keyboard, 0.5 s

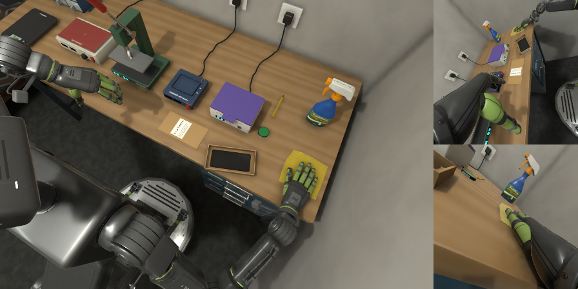R 285 821 162, 25 89 38, 49 -46 74, 30, tips 55 104 74, 27 144 97, 4 153 102, -18 145 97, -40 123 86. L -366 576 378, 2 100 1, -99 2 -11, 96, tips 15 12 123, 21 -106 124, 4 -106 125, -13 -107 122, -28 -104 102. Camera 1545, 0 93 38, 100 0 0

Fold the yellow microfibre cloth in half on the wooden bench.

R> a47 s38 x1 thumb 1 -1 0 index -1 -1 0 middle 0 0 1
